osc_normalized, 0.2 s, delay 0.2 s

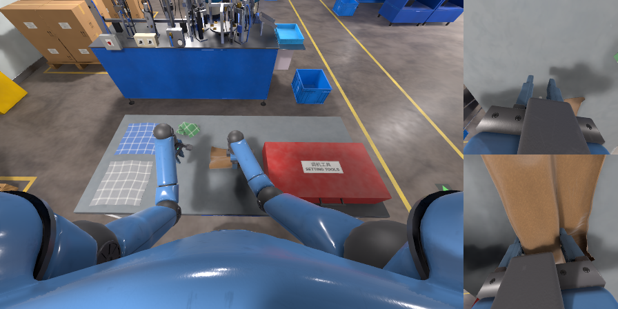R 549 -18 818, 1 0 -100, 100 -1 1, 71. L 521 280 902, 3 0 -100, 94 -34 3, 30. Base. Head 0 58. Camera 99 0 1617, 53 0 -85, 0 -100 0

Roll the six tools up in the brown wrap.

[0.001, -0.003, 0.002, 0.000, 0.000, 0.000, -0.33, 0.000, 0.000, 0.000, 0.000, 0.000, 0.000, 0.36, 0.000, 0.000, 0.000, 0.000, 0.000]
